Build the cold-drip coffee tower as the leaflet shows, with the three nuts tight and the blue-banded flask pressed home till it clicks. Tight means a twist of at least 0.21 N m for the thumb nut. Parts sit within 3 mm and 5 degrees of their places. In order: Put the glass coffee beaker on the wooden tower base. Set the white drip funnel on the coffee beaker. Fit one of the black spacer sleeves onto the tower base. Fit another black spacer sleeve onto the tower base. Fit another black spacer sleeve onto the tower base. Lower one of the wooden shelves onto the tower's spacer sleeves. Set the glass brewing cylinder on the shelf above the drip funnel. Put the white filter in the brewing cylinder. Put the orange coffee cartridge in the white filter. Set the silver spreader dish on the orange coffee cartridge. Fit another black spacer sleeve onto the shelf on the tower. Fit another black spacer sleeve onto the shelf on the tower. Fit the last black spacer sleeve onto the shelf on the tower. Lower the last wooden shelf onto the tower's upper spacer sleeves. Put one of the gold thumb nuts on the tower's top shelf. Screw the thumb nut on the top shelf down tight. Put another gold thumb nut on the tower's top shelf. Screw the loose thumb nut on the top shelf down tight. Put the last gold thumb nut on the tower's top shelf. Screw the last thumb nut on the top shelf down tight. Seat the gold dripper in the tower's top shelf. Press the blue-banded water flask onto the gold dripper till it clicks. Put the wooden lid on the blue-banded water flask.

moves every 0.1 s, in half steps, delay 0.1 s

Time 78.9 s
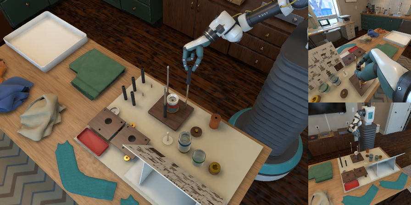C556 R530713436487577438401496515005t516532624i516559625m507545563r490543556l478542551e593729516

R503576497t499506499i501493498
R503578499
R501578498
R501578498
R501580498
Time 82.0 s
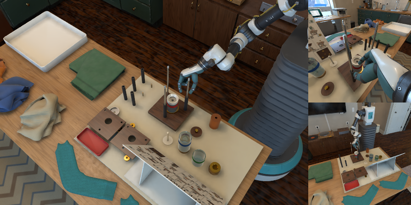C556 R529759444484582445402494520018t515523624i515570626m506543574r490540566l479539560e614742524

R438496575518524498500t500498500i500502500
R426496566513522499500
R417496561510522497500t500498500i500502500
R414494553503522497500
R414492553501522498500
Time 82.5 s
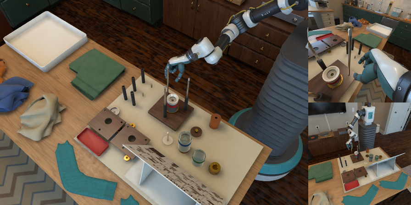C556 R511759464476589460408492538022t515521624i515573626m506543574r490540566l479539560e603732530

R413494555499522497500
R412498557496522499500
R413502555494520500500
R418506552492518499500
R429508546492516499500
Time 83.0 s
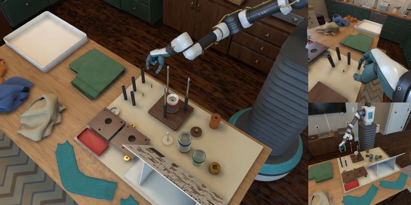C556 R487759479471588463417496555023t515520624i515574626m506543574r490540566l479539560e593727522

R446510535494512500500
R471506519496508500500
hold
hold
hold
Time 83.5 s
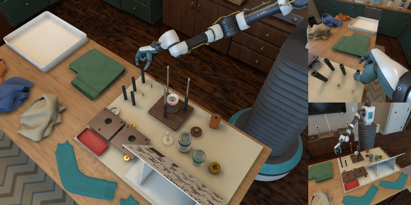C556 R475762487469587461422501563023t515520624i515574626m506543574r490540566l479539560e588723514

hold
R503496499
hold
R502494501
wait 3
R506514502
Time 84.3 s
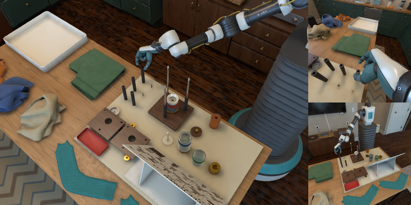C556 R475762487469587461422500563023t515520624i515574626m506543574r490540566l479539560e588723514

R507534503
R507544503
R504536501
R503518499
hold
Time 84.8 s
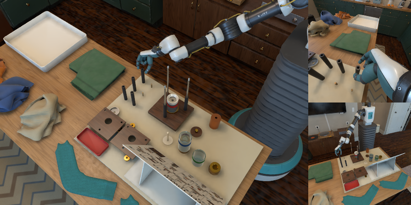C556 R475771488469587461422500563023t515520624i515574626m506543574r490540566l479539560e589725511

hold
R504496501t500505500i500494500
hold
Ri500494500
Rt500504500i500494500
Rt500503500i500494500
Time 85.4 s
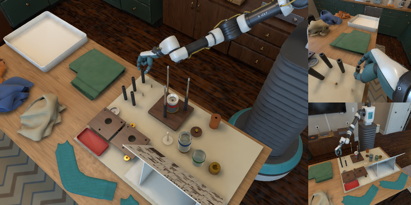C556 R475771488469587461422500563016t515525624i515568626m506543574r490540566l479539560e589725511

Rt500503500i500494499
Rt500504500i501493500
Rt500504500
Rt500504500i501495500
Rt500502500i500497499
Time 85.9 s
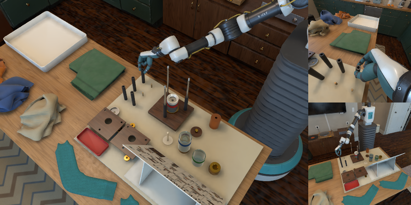C556 R475771488469587461422500563007t515529624i516560626m506543574r490540566l479539560e589725511

Rt501506498i501492497m500500499r500500498l500500499
Rt501511497i502489496m500500497r500500497l501500497
Rt501513496i502488495
Rt501514496i502488496m500500497r500500497l501501497
Rm500500497r500500497l501500497
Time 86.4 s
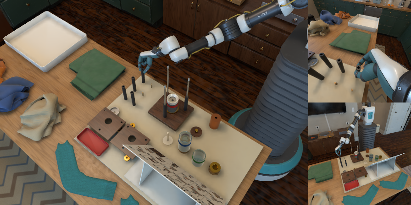C556 R475771488469587461422500563005t515531624i517557625m506544572r490540564l479539557e589725511

Rm500500497
Rt502512497m500500497r500500497l500500498
hold
Ri501487496m500500497r500500497l500500498
hold
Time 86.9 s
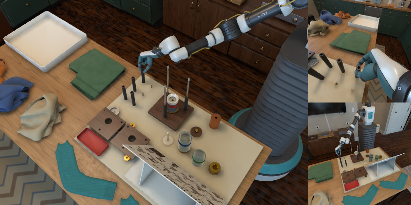C556 R475771488469587461422500563004t515532624i517558625m506544568r491540560l479540554e589725511

Rm500500497r499501498l500501498
R504494500
hold
Rt502507498i501493497m500501498r500501499l500501499
Rr500502499
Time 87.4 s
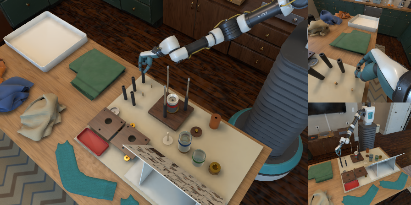C556 R475771488469587461422500563005t515531624i516557626m507544564r490541557l479541552e589725511

Rm500501499
Rt501508498
R504480500
R506452500
R508426495
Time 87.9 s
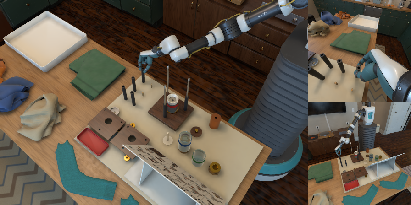C556 R475769488469587461422500563006t515530624i516557625m507545563r490542556l478541551e589725512

R517416483502498501500
R525408469504496500500t501509498
R533402459507492498500t501510497i502491497
R535398451505490498500t501512496i502489496
R534396451505488498500t501514496i502487496
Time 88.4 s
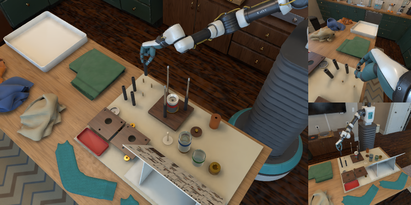C556 R481746481470588463420498560005t516531624i516558625m507545563r490542556l478541551e588722518

R532394450503486497500t501514496i502485495
R533392453503484497500t502516495i503484494
R535394458501482498500
R539396459501480498500t502517495i502483493l500501500
R545398461499480497500r500501499
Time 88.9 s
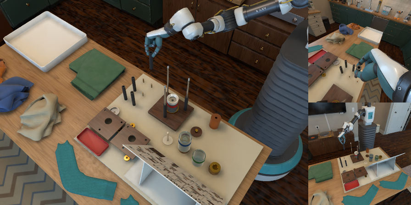C556 R489719469476589461413498549004t515532624i518557626m507545563r490542556l478541551e583716516

R552402460498480499500
R560414461496480500500t503515496i503485495
R567432459491484501500t503517495i503484494
R558460466491490501500
R541490477494494500500i502483493
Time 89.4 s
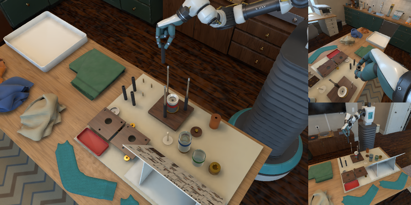C556 R504698458483587455406499534004t515532624i517557626m507545563r490543556l478542551e580710514

R521506489
R508504495t502511497i502488496
Rt501507498i501492497
hold
Rr500500501
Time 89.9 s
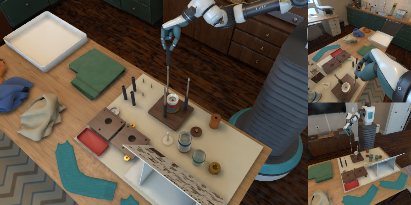C556 R508699456484587453406500533005t516531624i516557626m507545563r490543556l478542551e580711516

Ri501492498l501499501
hold
R501496498
hold
hold
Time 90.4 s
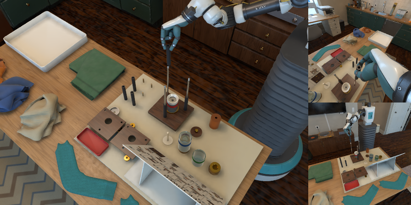C556 R507699456484587453405500533005t515531624i516558626m507545563r490543557l479541552e580711515

hold
R503498497501500503500
R505500493503500508500
R506504489505500508500
R505506491
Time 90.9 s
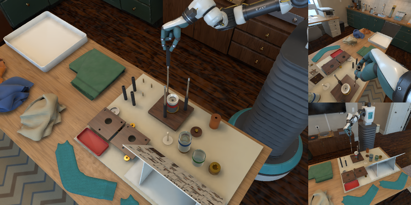C556 R507700455481587454405497533005t515531624i516558626m507545563r490543557l479541552e581713514

R503508497
R502508501
R504508501
R504506500
R503506497
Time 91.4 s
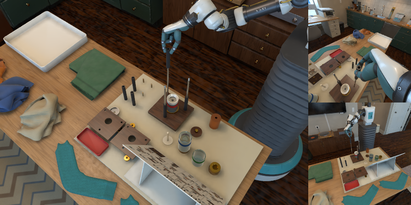C556 R508703454480587455406496533005t515531624i516558626m507545563r490543557l479541552e582715514

R503504497
hold
hold
hold
R503518499
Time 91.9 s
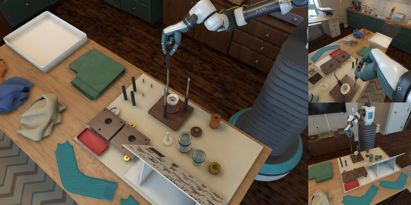C556 R508704454480587455406496533005t515531624i516558626m507545563r490543557l479541552e583715514

R503544499
R503564499499500502500
R502570501
R503576499
R503580497
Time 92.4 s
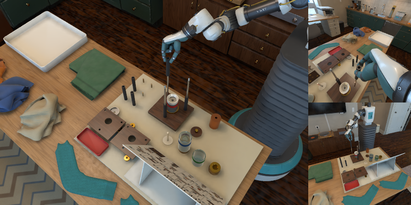C556 R508719454480587455406495533005t515531624i516558626m507545563r490543557l479541552e587719520

R503578499
R503580499
R503580499
R503580499
R503578499
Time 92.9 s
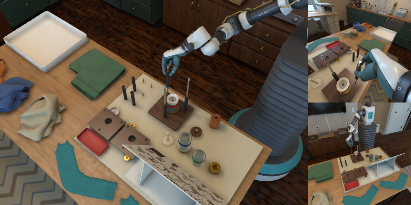C556 R508741454480587455406495533005t515531624i516558626m507545563r490543557l479541552e595728521

R503576499
R503578499
R503574499
R503556499
R503536499t500505499i501493498
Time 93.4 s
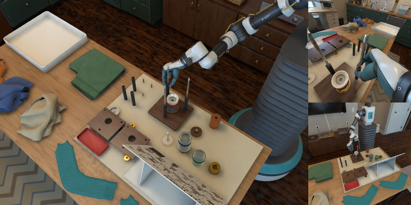C556 R508762454480587455406495533005t515531624i516557626m507545563r490543557l479541552e603736518

R503516499t500502499i500498499
Rt500499500i500501500
Rt500497500i499503500
Rt500495500i499505500
Rt500491500i499513499m500498503r500500503l500499502
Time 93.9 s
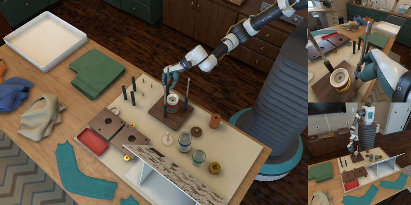C556 R508765454480587455406495533008t515529624i516559626m507545563r490543557l479541552e605738517

Rt500495500i499510499m500499503r500498506l500498505
Rt500499500i500506499m500499507r500499504
Rm500500506r500497504
Ri500499500m500500503r500498503l500500502
Rm500500502r500498503
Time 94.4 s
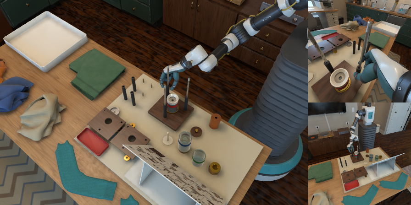C556 R508765454480587455406495533017t515524624i515570625m507543570r490541563l478539556e605738517

Rm500499503r500500502l501500502
hold
R502494501m500500502r500501501l501500502
R502474501m499501502l500500501
R500454504503498499500
R497452520507494494500
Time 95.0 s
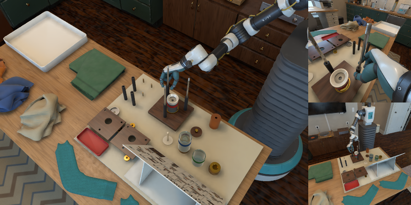C556 R508764454480587455406495533016t515525624i515569625m507543573r490540566l479539559e604737518

R491462540512492490500
R482464553519488484500
R472460556520486480500
R465456547518486481500
R466458532514490486500
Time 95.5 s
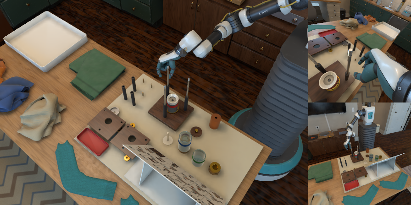C556 R504754465493593465403502524017t515525624i515569625m506543574r490540566l479539559e594725526

R479472516509494493500
R494488504
hold
hold
B500499501
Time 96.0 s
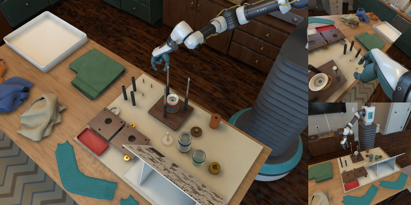C556 R499749470501596471402507520017t515525624i515569625m506543574r490540566l479539559e589720524

B500494505
B500488511
B500482517
B501476522
B501471527
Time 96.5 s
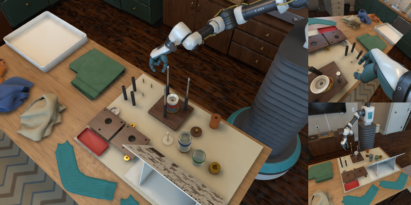C556 R496748467502596471402507517017t515525624i515569625m506543574r490540566l479539559e583720524

B501466531
B502462536
B502459539
B502455542
B502453543
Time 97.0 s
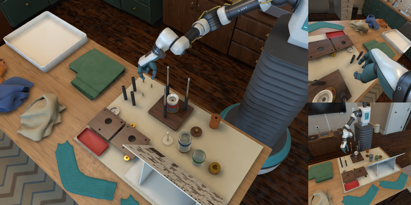C556 R482749454506596471400507504017t515525624i515569625m506543574r490540566l479539559e562720521

B503453544
B503452545
B502452545
B502452544
B502455542
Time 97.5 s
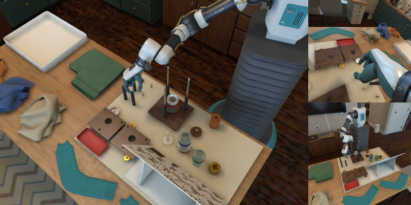C556 R467749434510596473401507488017t515525624i515569625m506543574r490540566l479539559e534720514

B502458540
B502462535
B500464529
B499468525
B500473523
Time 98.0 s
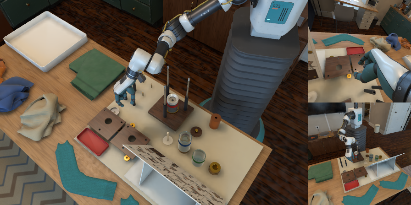C556 R460746415513596475404506473017t515525624i515569625m506543574r490540566l479539559e513720502

B501482518
B501489513
B501496507
hold
hold
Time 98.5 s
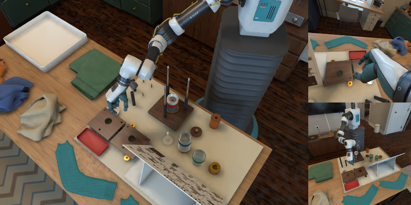C556 R454748407516596475406507468017t515525624i515569625m506543574r490540566l479539559e504721496

hold
hold
hold
hold
hold
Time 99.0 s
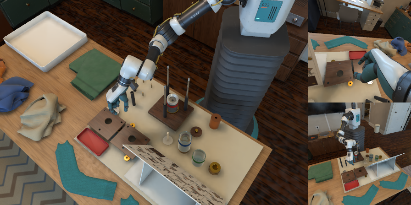C556 R454748408516596475406507468017t515525624i515569625m506543574r490540566l479539559e504721497

R482530507507492505500
R466558522513482510500
R455582534516476513500
R452590539517474515500
R453594541515472516500
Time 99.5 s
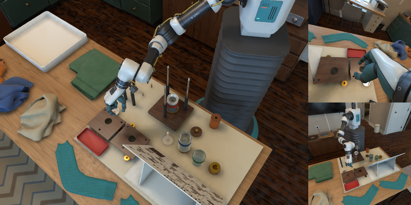C556 R449758412512598484409504458017t515525624i515569625m506543574r490540566l479539559e504722498

R457590540515472516500
R464580535514476514500
R472566525510480512500
R482538512506488508500
R488516502
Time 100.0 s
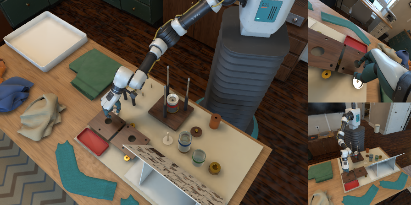C556 R440779423501600499421500438017t515525624i515569625m506543574r490540566l479539559e507725500

R492504496
hold
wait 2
R492506496
R491508495
R489510493
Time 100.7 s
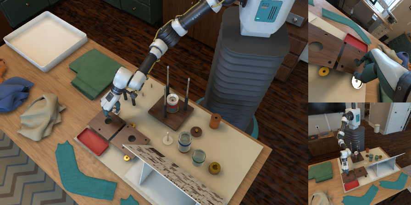C556 R439780424500600500422500437017t515525624i515569625m506543574r490540566l479539559e507726500

R489510493
hold
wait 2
Ri500501500
Rt500494501i501508502m500501508
Rt500481502i501520502m499507527
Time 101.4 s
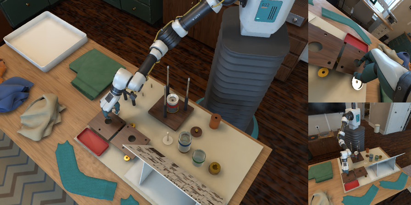C556 R439781424500600500422500437017t515525624i515570625m506543574r490540566l479539559e508726498

Rt500470500i504528500m499533546
Rt500473499i505524498m499557541
Rt500480497i506517497m501548524
Ri505509498m502530504
Rm502514500
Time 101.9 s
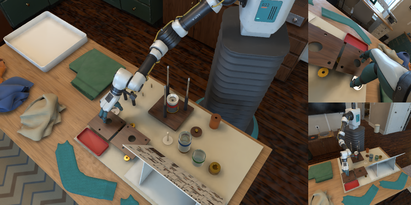C556 R439781424500600500422500437090t515492624i520602625m505592626r490540566l479539559e508726498

hold
Rm500505500
Rt500509501i500490501m500489499
Rt500511501i500488501
Rt500515501i500487501m500488500
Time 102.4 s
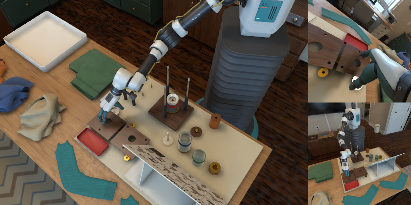C556 R439781424500600500422500437096t515490624i523604625m506603625r490540566l479539559e508726498

Rt500512500i500488500m500487501
Rt500512500i500488500m500487501
Rt500506500i500489500m500489500
Rt500505500i500496500
Rt500504500i500497500
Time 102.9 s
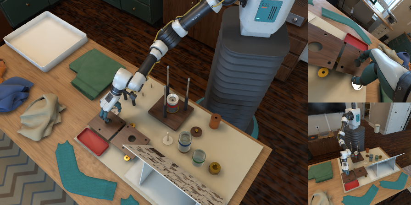C556 R439781424500600500422500437058t515509624i523583626m506582626r490540566l479539559e508726498

hold
Ri500498500m500498500
Rm500499500
Rt500501500
R492510496m500501500
R493524498
